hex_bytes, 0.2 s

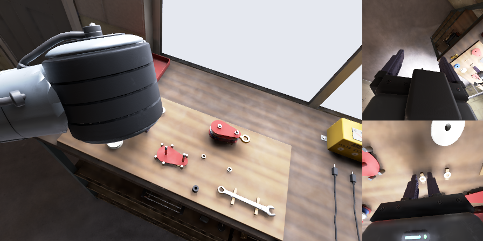R -80 597 390, 0 100 0, -93 0 38, 25. L -654 283 581, 0 100 0, 100 0 5, 94. Camera 632, 7 82 57, 100 -9 0

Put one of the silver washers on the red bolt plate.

807809802800800800C41800800800800800800000
